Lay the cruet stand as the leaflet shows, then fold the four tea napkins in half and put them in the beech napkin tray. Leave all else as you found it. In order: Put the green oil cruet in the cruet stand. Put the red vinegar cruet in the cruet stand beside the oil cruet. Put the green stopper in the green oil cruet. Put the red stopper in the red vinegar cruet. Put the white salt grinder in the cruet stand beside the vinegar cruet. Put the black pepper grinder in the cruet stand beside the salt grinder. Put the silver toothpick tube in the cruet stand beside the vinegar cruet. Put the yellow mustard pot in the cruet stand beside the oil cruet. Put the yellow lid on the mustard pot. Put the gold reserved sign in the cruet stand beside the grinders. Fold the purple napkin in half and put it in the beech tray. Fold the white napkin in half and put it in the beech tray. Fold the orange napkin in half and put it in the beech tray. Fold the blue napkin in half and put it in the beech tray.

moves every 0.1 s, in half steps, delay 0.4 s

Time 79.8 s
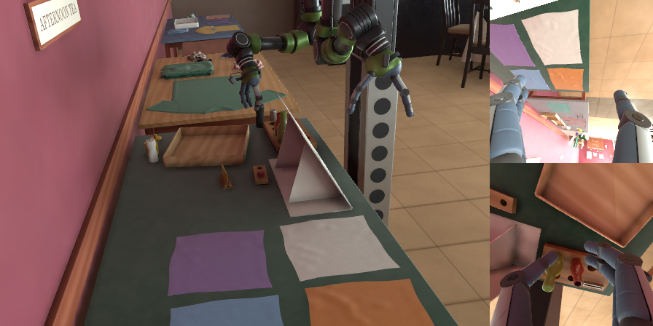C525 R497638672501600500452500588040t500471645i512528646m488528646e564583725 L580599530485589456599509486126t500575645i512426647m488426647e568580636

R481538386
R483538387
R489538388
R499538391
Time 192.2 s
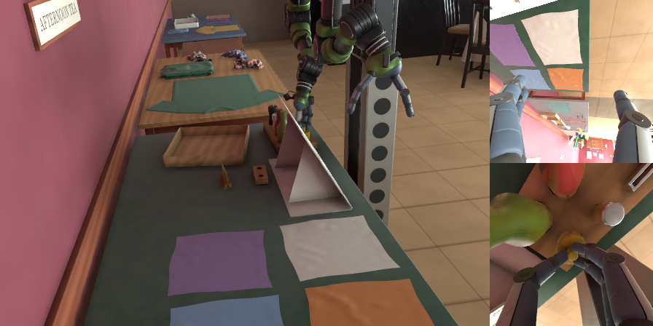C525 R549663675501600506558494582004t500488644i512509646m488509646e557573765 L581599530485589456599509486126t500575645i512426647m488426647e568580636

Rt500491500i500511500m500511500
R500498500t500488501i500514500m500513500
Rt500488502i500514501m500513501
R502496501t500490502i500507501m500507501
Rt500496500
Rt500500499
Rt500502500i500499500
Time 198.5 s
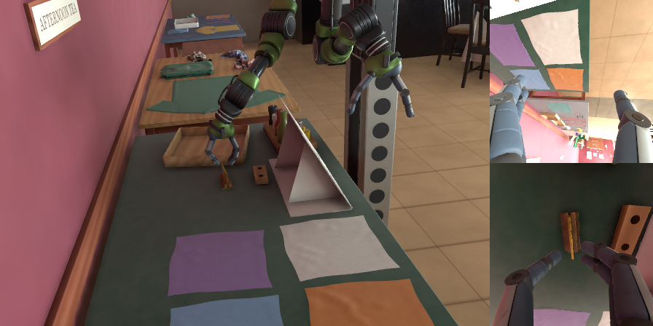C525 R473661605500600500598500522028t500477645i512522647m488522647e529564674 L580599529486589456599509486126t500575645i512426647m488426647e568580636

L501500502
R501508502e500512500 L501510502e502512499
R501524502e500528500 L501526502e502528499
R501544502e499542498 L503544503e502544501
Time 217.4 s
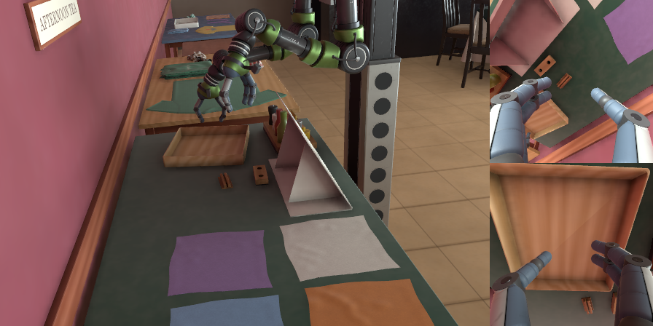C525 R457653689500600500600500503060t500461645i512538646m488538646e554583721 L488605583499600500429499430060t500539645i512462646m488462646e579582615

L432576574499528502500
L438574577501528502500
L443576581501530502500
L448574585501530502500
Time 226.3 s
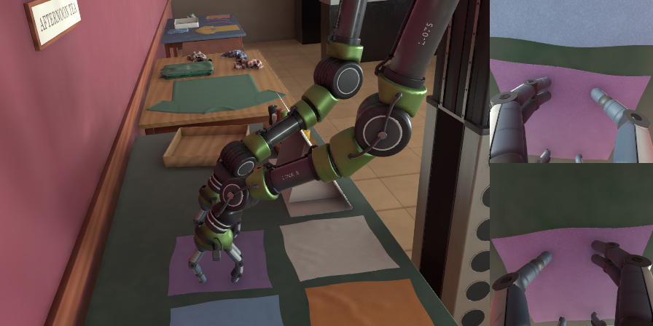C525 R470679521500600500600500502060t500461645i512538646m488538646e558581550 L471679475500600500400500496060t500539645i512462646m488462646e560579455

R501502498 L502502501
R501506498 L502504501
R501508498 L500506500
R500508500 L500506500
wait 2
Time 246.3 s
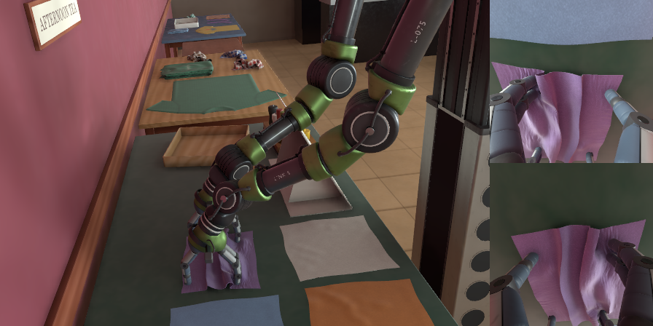C525 R467680519501600499600499501105t500440645i512562647m488562646e553580548 L467680475500600500400500499104t500561646i512439647m488441647e555577456

Rt500493499i500508499m500503500 Lt500505500i500499500m500489498
R504502499i500507499 L504502499
Ri500506499 Lt500505499i500498500
Rt500496500m500503500 Lt500504499i500498500m500495499
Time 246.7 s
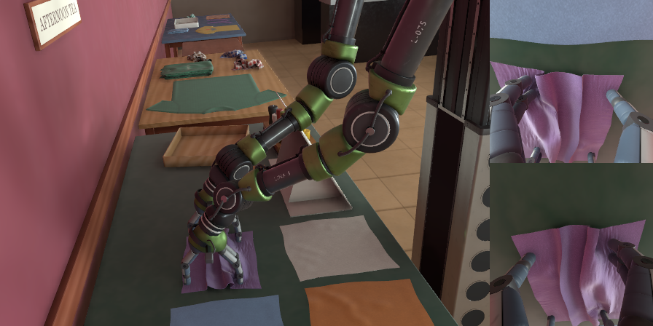C525 R467680519500600499600500501111t500435645i512562647m488564646e553580548 L468680475500600500400500499110t500564646i512434646m488438647e555577456

R502500501m500504500 Lt500505499i500496500m500495499
Rm500504500 Lt500504500
Rt500500501 Li500497500m500497500
Rt500499500i500503500m500504500 Li500496500m500497500
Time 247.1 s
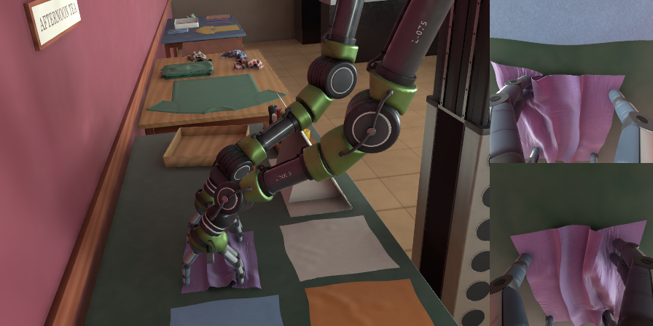C525 R467681519500600499600500501123t500428645i512569646m488566647e553580548 L468680475500600500400500499120t500569645i512433646m488430646e555577456

Ri500504500 Lt500501500i500495500
Rt500498500m500504500 Lt500502500i500495500m500497500
Rt500497500m500503500 Lt500503500i500494499m500497500
Li500494499m500500501
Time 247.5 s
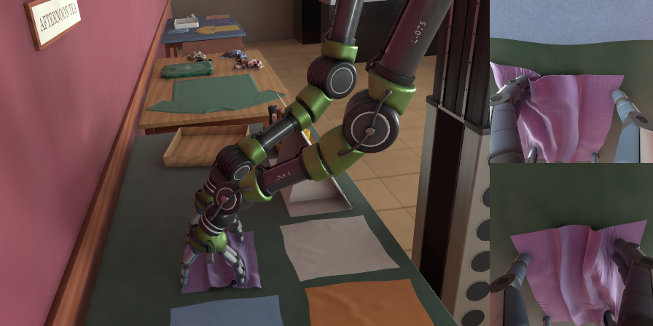C525 R467681519500600499600500501126t500426645i512571646m488571647e554580548 L468680475500600500400500499126t500573645i512430647m488426646e555577456

Lt500500501m500502501
hold
Li500500499m500503500
Rt500501500 Lt500499500m500502500
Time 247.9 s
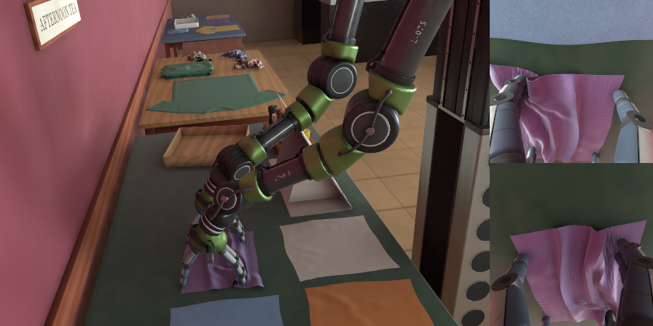C525 R467680519500600499600500501126t500424646i512574646m488575647e554580548 L468680475500600500400500499126t500576645i512425647m488423646e555577456

Li500501500m500502500
Rm500499500 Lt500498500i500502500
Rt500501500 L502498499m500502501
R502496501t500502500m500498500 L502490499i500503501
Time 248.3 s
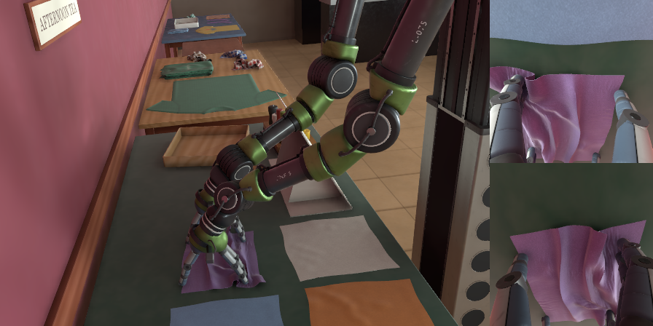C525 R468680519500600499600500501126t500423645i512574646m488576647e554580548 L468680475500600500400500499126t500576646i512423646m488425646e555577456

R502492501 L502482499t500498501
R504488499501500504500 L504476499501500504500
R504486499500500508500 L512476501500500506500t500501500m500499500
R506488500 L527484502t500501500
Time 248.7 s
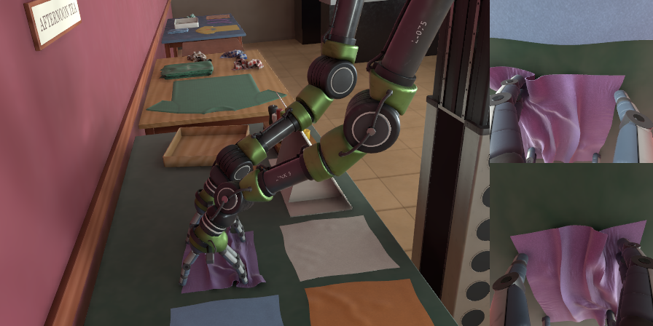C525 R467680519500600499600500501126t500424645i512575646m488575646e554580548 L468680475500600500400500499126t500575645i512424646m488426646e556577456

R506490500 L534490504
Rt500499500 L537500503
L530504503
L522506502
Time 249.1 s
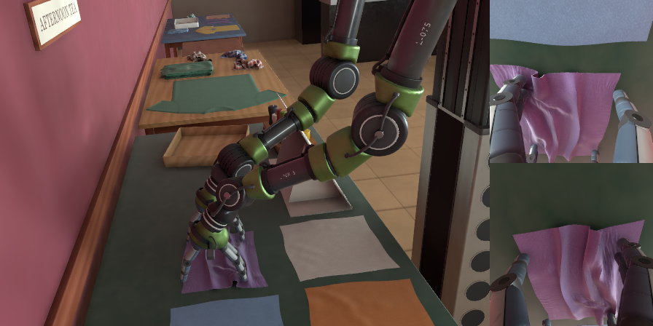C525 R468679519498600500600503501126t500426645i512575646m488574647e556581549 L469677475498600500400498499126t500575645i512426647m488426647e561579454

L512504501
hold
Li500502501
hold
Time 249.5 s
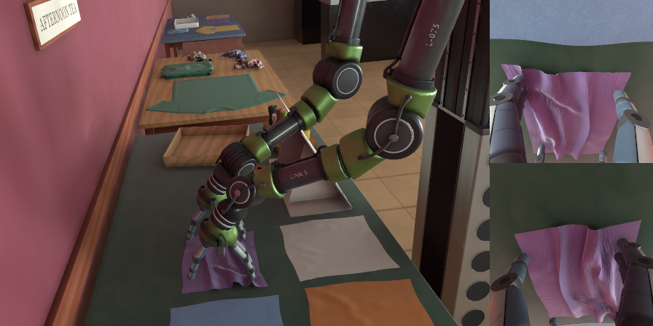C525 R468678519497600499600503501126t500424645i512575646m488574647e557581549 L474677476497600500400497499126t500575646i512425646m488426647e566580453

hold
hold
L502486501499500502500
L502476501
L508470500
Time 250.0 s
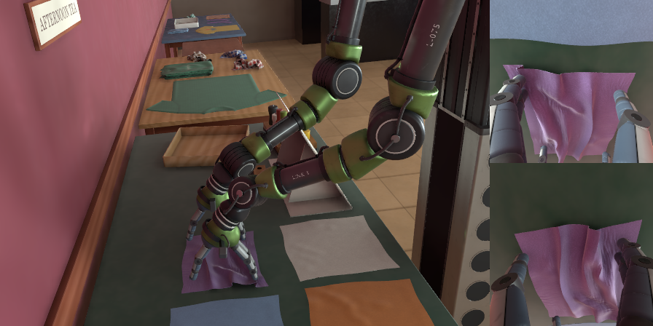C525 R468678519497600499600503501126t500424645i512575646m488574647e557581549 L475678476497600500400497499126t500575646i512426647m488426647e566580453

L514472502
L524482503
L532492505
L530502505
L526508504
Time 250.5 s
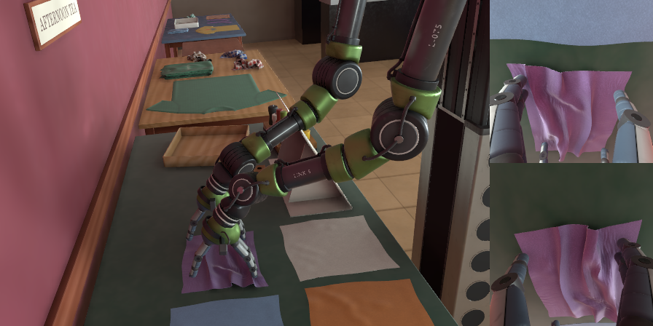C525 R468678519497600499600503501126t500424645i512575646m488574647e557581549 L475675476497600500400497499126t500575646i512426647m488426647e568581453

L514508502
hold
L504502501
hold
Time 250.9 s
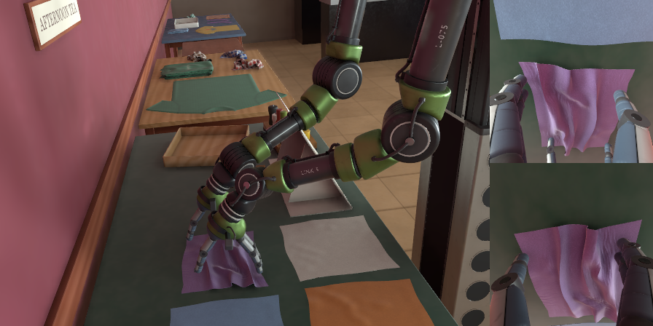C525 R468678519497600499600503501126t500424645i512575646m488574647e557581549 L479673476497600500400497499126t500575646i512426647m488426647e573582451

hold
hold
R509492490501498504500 L500498494501496504500
R515484477502494509500 L497498489502492509500
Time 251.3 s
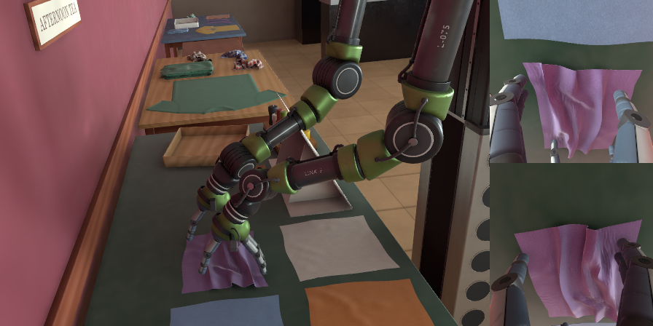C525 R468678519497600499600503501126t500424645i512575646m488574646e557581549 L480674477497600500400497499126t500575646i512426647m488426647e574582451

R520478468500490513500 L494498486500488513500
R523478465500488513500 L494498486500488513500
R520486468499488512500 L494502486499488512500
R516496475500492508500 L495508488500490508500
R511508484 L498514493498494506500
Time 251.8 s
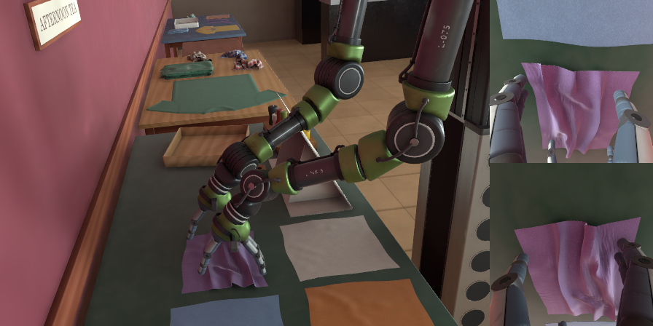C525 R469677517494600500600506503126t500424645i512575646m488574647e559581549 L480674476494600500400494497126t500575646i512426647m488426647e574582451

R504516493 L499518498
R503518497499498502500 L501518498
R502516499 L500514500
R502510501 L502512501
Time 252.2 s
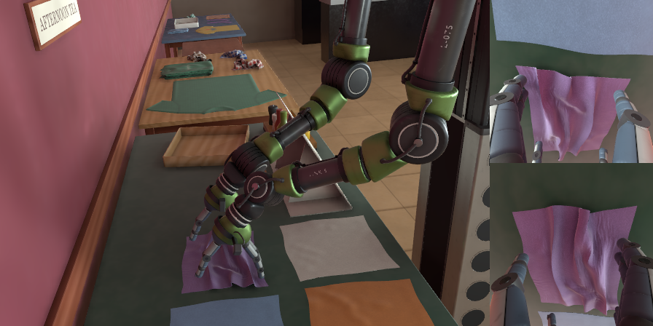C525 R472675512488599499599512509126t500424645i512575646m488574646e563582551 L479675473488599499401488490126t500575646i512426647m488426647e575582451

R502508501 L502508501
hold
L504504499
R506502502i500499501 L506504500
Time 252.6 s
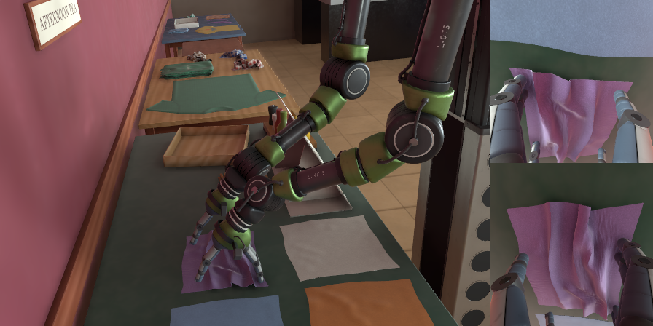C525 R472678512488599499599512510126t500424645i512575646m488574646e563582550 L478678473488599499401488490126t500575646i512426647m488426647e574582451

R510502501 L509504498
R514502502i500498501 L511502499
R516502503 L513502500i500499500
R516502503m500501500 L515502500i500498499
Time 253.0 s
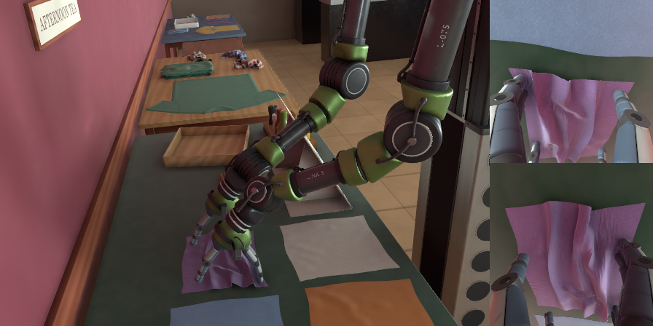C525 R472678512488599499599512510126t500424645i512575646m488574646e562582550 L478678473488599499401488490126t500575646i512426647m488426647e573582451

R518502503 L515502500
R518504503i500503499 L515502498
R518504503i500505498 L513502498i500497498m500499499
R518504503i500506498 L513502498i500496498
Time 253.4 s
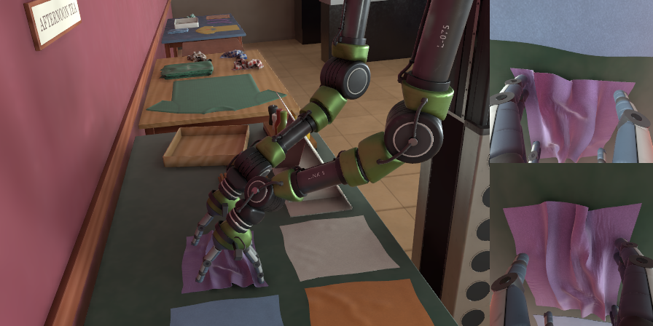C525 R473678512488599499599512510126t500424645i512571648m488573647e563582550 L479678473488599499401488490126t500575646i512428647m488426647e574582451

R518504503i500508497 L513502500
R518504503i500509497 L513502500i500497499
R517502505i500508497 L513502500m500498499
R517502505 L513502500m500499500
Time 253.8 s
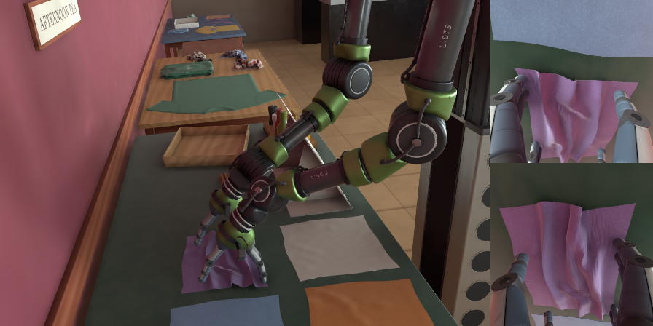C525 R475678512488599499599512510126t500424645i512569648m488574647e565582551 L481678473488599499401488490126t500575646i512427646m488428647e576582451

R518504503i500499500 L515502500
R518504503i500497501m500505498 L515502500i500496499m500501501
R516502503i500496501m500505498 L515502500
Ri500498501 Li500495499
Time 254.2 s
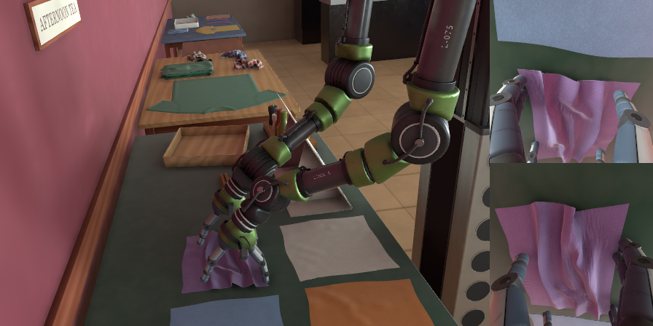C525 R477678512488599499599512510126t500424645i512578645m488570648e566582552 L482678474488599499401488490126t500575646i512427647m488425646e577582450

Rm500504498 Li500494498
Rm500504498
hold
Li500493497
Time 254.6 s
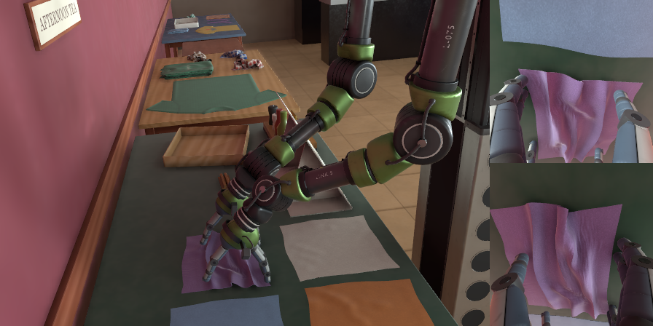C525 R479678512488599499599512510126t500424645i512575646m488573647e568582553 L483678474488599499401488490126t500575646i512428647m488426647e578582450

Rm500500501 Li500493497
R502496501m500498501 L507498498
R502488501 L505490497
R502480501t500509500i500492500m500489501 L504480499t500491500i500508500m500508500
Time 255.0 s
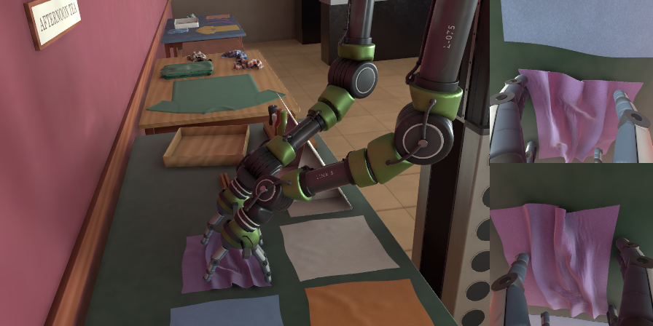C525 R479679512488599499599512510126t500424645i512574647m488576645e568582553 L483678474488599499401488490126t500575646i512427647m488426647e578582450

R502470501t500512500i500488500m500487500 L502470501t500488500i500515502m500512500
R504464501500500500500t500512500i500489500m500488500 L504466501t500489499i500514501
R507462504501500498500t500511500i500490500m500489500 L508466502501500498500t500490499i500512500m500510499
R509468505501500496500t500512500i500490500m500488500 L510470503t500489500i500511500m500510500
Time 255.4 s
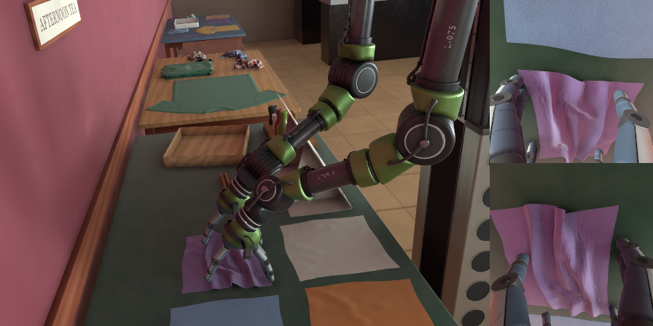C525 R479678512488599499599512510126t500425645i512574647m488574646e569583553 L484678474488599499401488490126t500575646i512422645m488427647e579583450

R510478507t500511500i500489500m500488500 L512480503501500496500t500488500i500511500m500511500
R510490507499500496500t500511500i500490500m500489500 L512490501501500496500t500488500i500512500m500511500
R512496508499500496500t500511500i500489500m500488500 L514498502502500494500t500488500i500512500m500511500
R510500507500500494500t500511500i500489500m500488500 L512498503t500488500i500512500m500511500
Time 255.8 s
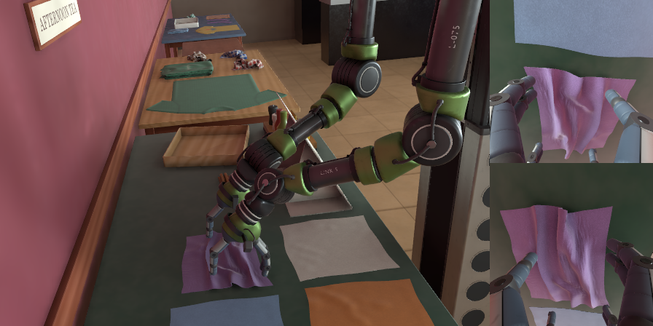C525 R480672513488599499599512510101t500440646i512559647m488558647e571583555 L484673474488599499401488490102t500560645i512441647m488441647e581583449

R510500507t500511500i500489500m500488500 L513500504499500496500t500488500i500512500m500512500
R510498509502500494500t500505500i500490500m500495500 L513500504499500496500t500498500i500502500m500502500
R512498510t500505500i500495500m500495500 L514500502499500496500t500488498i500509499m500509499
R512498510501500496500t500501500i500499500m500499500 L512498501502500494500t500499500i500501500m500501500
